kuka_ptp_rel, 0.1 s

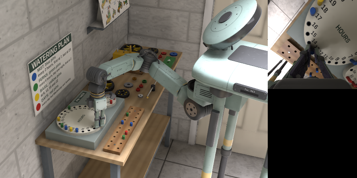R joints 19 105 -77 106 -72 98 -150, 598 275 83, 0 0 -100, 86 -50 0, 10. Torso joints 597. Base. Camera -244 1309 1045, 46 -73 -51, -84 -54 2

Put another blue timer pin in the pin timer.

PTP_REL {A1 0.04, A2 -0.01, A3 0.00, A4 0.07, A5 -0.03, A6 -0.04, A7 0.03}
GRIP(20.3)
